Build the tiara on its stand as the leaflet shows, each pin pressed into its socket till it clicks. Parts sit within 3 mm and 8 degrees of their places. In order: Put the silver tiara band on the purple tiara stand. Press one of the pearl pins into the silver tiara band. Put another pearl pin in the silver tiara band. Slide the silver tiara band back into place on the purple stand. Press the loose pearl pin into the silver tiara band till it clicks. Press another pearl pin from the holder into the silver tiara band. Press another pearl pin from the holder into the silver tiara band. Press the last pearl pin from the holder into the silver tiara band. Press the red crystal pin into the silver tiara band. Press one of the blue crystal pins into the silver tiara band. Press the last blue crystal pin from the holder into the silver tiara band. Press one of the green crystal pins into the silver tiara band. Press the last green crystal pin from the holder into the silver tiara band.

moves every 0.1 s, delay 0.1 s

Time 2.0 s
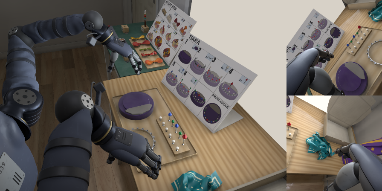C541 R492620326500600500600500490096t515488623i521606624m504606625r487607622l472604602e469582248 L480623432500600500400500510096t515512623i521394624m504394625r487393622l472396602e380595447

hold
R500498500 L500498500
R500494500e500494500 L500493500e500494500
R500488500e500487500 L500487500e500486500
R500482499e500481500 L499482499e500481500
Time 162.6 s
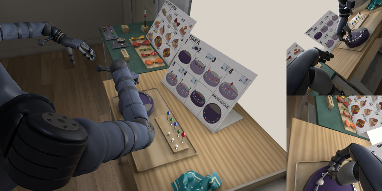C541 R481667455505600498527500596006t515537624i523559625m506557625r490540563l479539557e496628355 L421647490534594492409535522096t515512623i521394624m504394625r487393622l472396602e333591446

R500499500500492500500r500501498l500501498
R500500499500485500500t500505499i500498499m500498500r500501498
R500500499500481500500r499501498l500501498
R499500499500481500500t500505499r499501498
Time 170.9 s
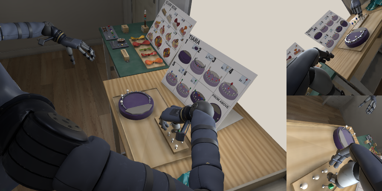C541 R526667392508598520420494559017t515531624i523562625m506563625r490540566l479539560e529617294 L421647490534594492409535522096t515512623i521394624m504394625r487393622l472396602e333591446

R500513500
R500509500500500500500
R500505500
hold
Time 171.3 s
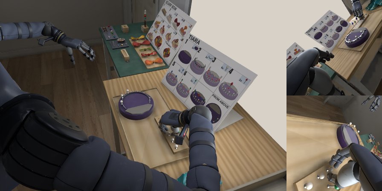C541 R526673393508598519420495559017t515531624i523562625m506563625r490540566l479539560e528619295 L421647490534594492409535522096t515512623i521394624m504394625r487393622l472396602e333591446

hold
Rt500504500i500497500m500496500
Ri500496500
Rt500504500i500496500m500495500
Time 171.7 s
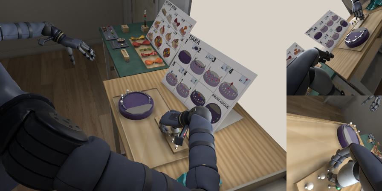C541 R526673393508598519420495559013t515533624i523561625m506561625r490540566l479539560e528619295 L421647490534594492409535522096t515512623i521394624m504394625r487393622l472396602e333591446

Rt500504500i500496500m500496500
Rt500503499i500499499m500499499r500500499l500501499
Rt500504498i500498499m500499499r500500497l500500498
Rt501503499i500499500l501500497
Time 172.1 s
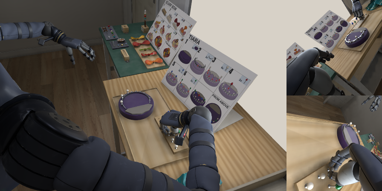C541 R526673393508598519420495559007t515536624i524558625m506557625r490540566l479539559e528619295 L421647490534594492409535522096t515512623i521394624m504394625r487393622l472396602e333591446

Ri500498500r500500497l501500497
Rm500498500r500501498
Ri499497499m500499500r500501498
Rl500501499
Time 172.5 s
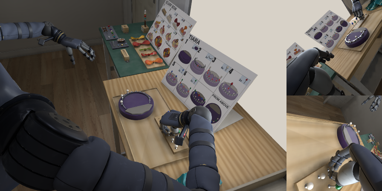C541 R526673393508598519420495559006t515536624i524558625m506557625r490540562l479539556e528619295 L421647490534594492409535522096t515512623i521394624m504394625r487393622l472396602e333591446

R500499500t500503499
R500493500
R498488503
R491487515
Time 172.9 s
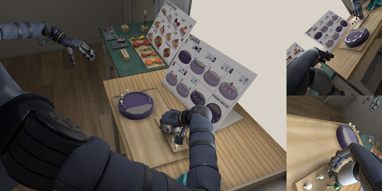C541 R527671393508598519420495559005t515537624i524558625m506557625r490541561l479540555e528619295 L421647490534594492409535522096t515512623i521394624m504394625r487393622l472396602e333591446

R484489528501500501500
R480490537502500501500
R477491542502500501500
R475491544502500501500
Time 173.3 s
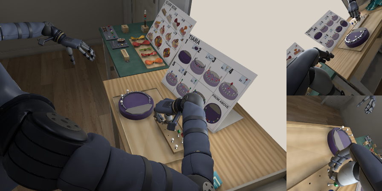C541 R519666406507597521420493559005t515537624i524558625m506557625r490541561l479540555e528620304 L421647490533594492409535522096t515512623i521394624m504394625r487393622l472396602e333591446

R475491544502500502500e493501540
R475492545t501503499m500498499r500501499l500500499
R475492545502501501500
R475493544502501501500t502504499r500501498
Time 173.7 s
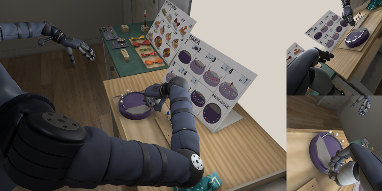C541 R508663426505597523420490559005t515537624i524558625m506556624r490541561l479540555e525621322 L421647490533594492409534522096t515512623i521394624m504394625r487393622l472396602e333591446

R475494544502500501500
R475495543502500501500t501504499
R476496541502500501500l500501499
R480498535502500501500
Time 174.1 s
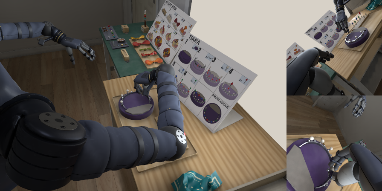C541 R498660445503597525420487559005t515537624i524558625m506556624r490542559l479540554e517620341 L421647490533594492409534522096t515512623i521394624m504394625r487393622l472396602e333591446

R484500528502500501500
R489502519
R494503512
R498503505
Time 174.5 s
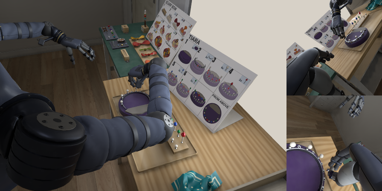C541 R491661457502596527420485559005t515537624i524558625m506556624r490542559l479541553e509618353 L421647490534594492409535522096t515512623i521394624m504394625r487393622l472396602e333591446

R500503501501500500500
R500502500
R500502500
hold
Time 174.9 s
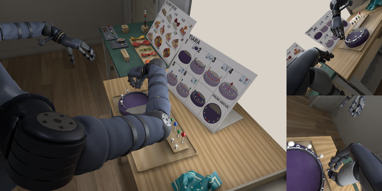C541 R491662457502596527420485559005t515537624i524558625m506556624r490542559l479541553e508618354 L421647490534594492409535522096t515512623i521394624m504394625r487393622l472396602e333591446

hold
hold
R501501499499500500500
R501502498497500500500
R501502498496500500500
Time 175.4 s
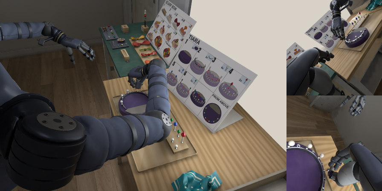C541 R491663457502596526420485559005t515537624i524558625m506556624r490542559l479541553e508618354 L421647490534594492409535522096t515512623i521394624m504394625r487393622l472396602e333591446

R501502499497500500500
R500503500
R500503501
R500504501
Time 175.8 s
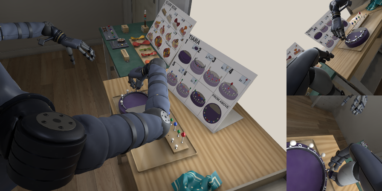C541 R491664457502597523420487559005t515537624i524558625m506556624r490542559l479541553e507617356 L421647490534594492409535522096t515512623i521394624m504394625r487393622l472396602e333591446

R500503501
R500502500
R500501500t500502500m500499500
Rr500499501l500499501
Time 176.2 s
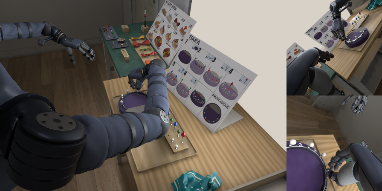C541 R492665457502597523420487559005t515537624i524558625m506556624r490542559l479541553e507618356 L421647490534594492409535522096t515512623i521394624m504394625r487393622l472396602e333591446

hold
Rt501504499
R500501500t501505498i500497499m500498499r500500499
R499502500t501504499i500498499m500499499l500500499
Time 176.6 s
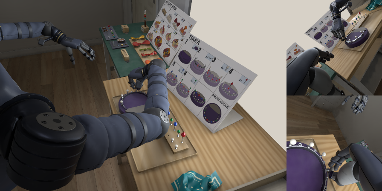C541 R492665457502597523420487559005t515536624i523557625m506556624r490541560l478540554e507618356 L421647490534594492409535522096t515512623i521394624m504394625r487393622l472396602e333591446

R499501500t500501500i500499500m500499500r500501500l500500499
R500500500498500500500t500499500i500501500m500501500r500500501l500500501
R500499501494500500500t500497500i500503500m500502500l500500501
R499498502491500500500t500497500i500503500m500503500
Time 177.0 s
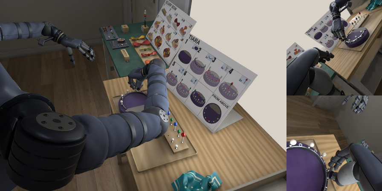C541 R491665457502598521421489560006t515535624i524558625m506556624r490541560l478540554e506617357 L421647490534594492409535522096t515512623i521394624m504394625r487393622l472396602e333591446

R499497503489499500500
R500497502489499500500m500503500r500500502l500500501e490476523
R500498501493500500500t500499500i500501500m500502501r500499503l500500502
Rm500502501r500498503l500500503
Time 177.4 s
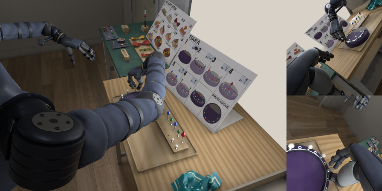C541 R491664458501600506420498560012t515533624i524560625m506560624r490541561l478540555e503609365 L421647490534594492409535522096t515512623i521394624m504394625r487393622l472396602e333591446

Rr500499503
Rt500504500i500497500m500496500r500500503l501499503
Ri500496500m500495500
Rt500504500i500496500m500495500
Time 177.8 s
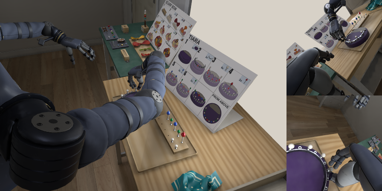C541 R491664458501600505420498560010t515534624i524560625m507559625r490540565l479539559e502608366 L421647490533594492409535522096t515512623i521394624m504394625r487393622l472396602e333591446

Rt500504500i500496500m500495500
Rt500499500i500499500m500495500
Rt500501500m500499500
Rt501506498i499498499m500499499r500500499
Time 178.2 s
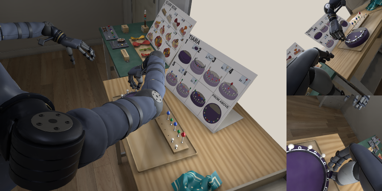C541 R491664458501600505420498560005t515535625i524557625m507554626r491540566l479539559e502608366 L421647490534594492409535522096t515512623i521394624m504394625r487393622l472396602e333591446

Rt501509498i499497499m499498498r500500497l500500497
Rt501506498
Rt501506498i499496498r500500497
R500501500i499495498r500500497l501501498
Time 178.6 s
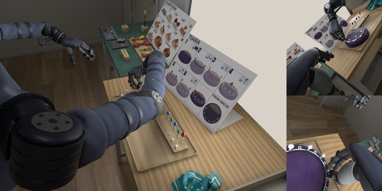C541 R491664458501600505420498560002t515538624i524557625m506553624r491540563l479539557e502608366 L421647490534594492409535522096t515512623i521394624m504394625r487393622l472396602e333591446

Rt501506498m500498499l501501498
R500502500i499495499r500500497l501501498
R501504500r499500497l500500498
R501505500t501507498i499494498l500500498e501497502
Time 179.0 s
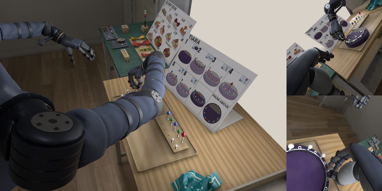C541 R491665458501600505420498560002t515538624i524557625m506553624r491540560l479540554e502608366 L421647490534594492409535522096t515512623i521394624m504394625r487393622l472396602e333591446

R501506499499500500500t501508498r500501498l500500498
R501507499t501509497i498494498m500497499l500501498
R501507500t502510497i498494498r500501499
R501508500r499501499e501498501
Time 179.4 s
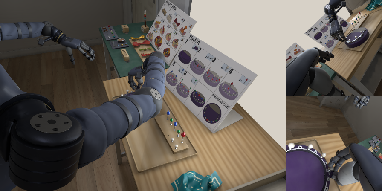C541 R491665458501600505420498560001t514538624i524556625m506552624r491541558l479541552e502607367 L421647490534594492409535522096t515512623i521394624m504394625r487393622l472396602e333591446

R501508499l500501499
hold
Ri499493498r500501499
hold
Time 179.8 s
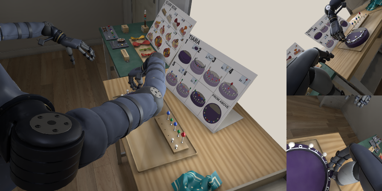C541 R491666458501600505420498560001t514538624i524556625m506552624r490542557l478542551e502606367 L421647490534594492409535522096t515512623i521394624m504394625r487393622l472396602e333591446

hold
R500503500t503508498i498495498m500499500r500501499
R500501500500501500500
R500501500500508500500t502507498
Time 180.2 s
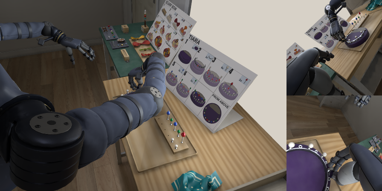C541 R491666458501600505420498560001t514538624i524556625m506552624r490543556l478542551e502606367 L421647490534594492409535522096t515512623i521394624m504394625r487393622l472396602e333591446

R500501500500516500500
R500501500500519500500t502506498
R500501500500519500500t503506498r500500501
R500501500500520500500l500500501e513501488
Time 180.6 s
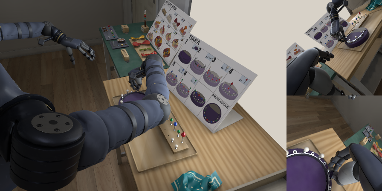C541 R491666458502600504436498576002t513538624i523556625m506553625r490543556l478542551e507609362 L421647490534594492409535522096t515512623i521394624m504394625r487393622l472396602e333591446

R499501500500519500500i499496499m500499500
R499501500500511500500
hold
Ri499495498
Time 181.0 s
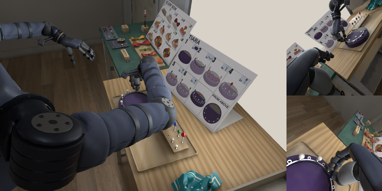C541 R491666458503600503453499588002t514538624i523556625m506553625r490543557l478542551e511609358 L421647490534594492409535522096t515512623i521394624m504394625r487393622l472396602e333591446

hold
R500501500500501500500
R500501500500506500500
R500501500500511500500
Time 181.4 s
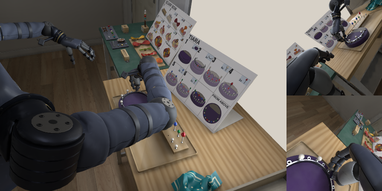C541 R491666458503600503455499589002t514537624i523556625m506553625r490543557l478542551e511609358 L421647490534594492409535522096t515512623i521394624m504394625r487393622l472396602e333591446

R500501500500513500500
R500501500500512500500
R500501500500507500500
hold
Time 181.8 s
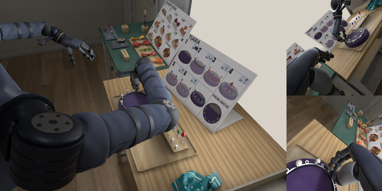C541 R491666458504600503471498596002t514537624i523556625m506553625r490543557l478542551e513610357 L421647490534594492409535522096t515512623i521394624m504394625r487393622l472396602e333591446

hold
R500503500t504508498i499495498m500499499
R499505500t504510497i499494498m500498499
R498505500
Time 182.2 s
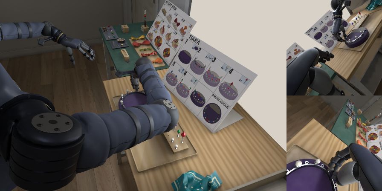C541 R491666458504600503472498596001t514537624i523556625m506552625r490543557l478542551e513610356 L421647490534594492409535522096t515512623i521394624m504394625r487393622l472396602e333591446

R497505501t504511497r500500499
hold
Rl500500499
hold
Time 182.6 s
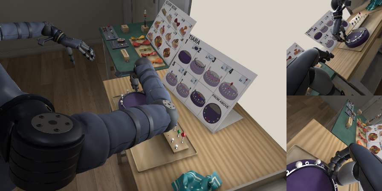C541 R491666458504600503472498596001t514538624i524555625m506552625r490543556l478542551e512610357 L421647490534594492409535522096t515512623i521394624m504394625r487393622l472396602e333591446

hold
R500503501t504509497m500499500
R500501501t503507498i499496498
R500499501t501502500i500498500m500499500
R500498501t500499500i500501500m500501500
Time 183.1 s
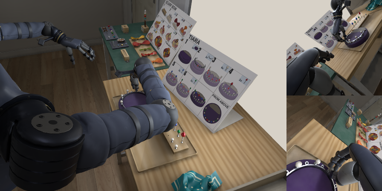C541 R491666458504600503472499596002t514537624i524556625m506552625r490543556l478542551e512610357 L421647490534594492409535522096t515512623i521394624m504394625r487393622l472396602e333591446

R500497500t500498500i500502500m500502500
R500495500t500497500i500504500m500504500
R500490500t500497500i500505500m500505500
R497486499t501496500i500504500m500508500r500500503l501498504
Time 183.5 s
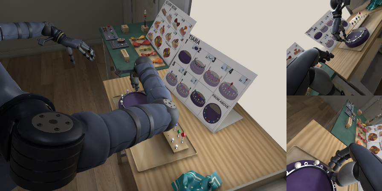C541 R491665458504600503472499596008t514534624i524559625m506555625r490543556l478542551e513609357 L421647490534594492409535522096t515512623i521394624m504394625r487393622l472396602e333591446

R486491494501500499500i500503500r500499504l500499503
R476500490r500498507l501498505
R476507490500500499500r500499504e499504498
R483510494r500500504l500500502
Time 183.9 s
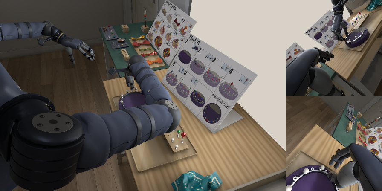C541 R484662456505600504472498596016t514531624i524562625m506562625r490541561l478540555e514609356 L421647490534594492409535522096t515512623i521394624m504394625r487393622l472396602e333591446

R491512497500500499500r500500502l500500502
R497511499r500500502
Rr500500502
Rl500500502
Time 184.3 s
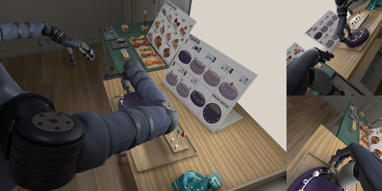C541 R480667455506600503472499596016t515531624i524562625m506562625r490541564l478539558e513611355 L421647490534594492409535522096t515512623i521394624m504394625r487393622l472396602e333591446

R500500500r500499501
Rt500505500i500496500m501496500r500499501l501500502
hold
Rt500505500i500495500m500496500
Rt501501499i499500500m499500500
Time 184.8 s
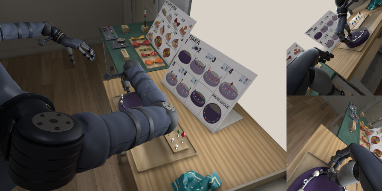C541 R480667455506600503472498596010t515534625i524559625m507559625r490540566l479539560e512611355 L421647490534594492409535522096t515512623i521394624m504394625r487393622l472396602e333591446

Rt501505498i499499499m500499499r500500498l500500498
Rt501506498i499499499m500499499r500500497l500500497
Rt501507498i500498499m500498499r500500497
Rt501505499i500499500m500499500r500500497l500500497
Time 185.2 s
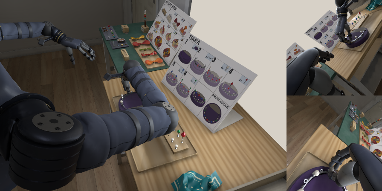C541 R481667455506600503472498596007t515536624i523558625m506558624r490540564l479539558e512611355 L421647490534594492409535522096t515512623i521394624m504394625r487393622l472396602e333591446

Rr500500497
Rr500500497l500500498
Ri500498499m500499500l500501498
Ri500497499r500501498
Rt500505499l500501498
